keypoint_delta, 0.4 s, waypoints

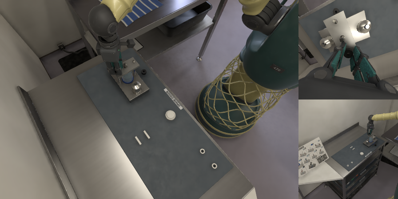R -128 596 424, 0 100 0, -6 0 -100, 23. Camera 755, 1 90 43, 100 -2 0

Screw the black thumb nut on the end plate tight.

R501501499513499472488499532
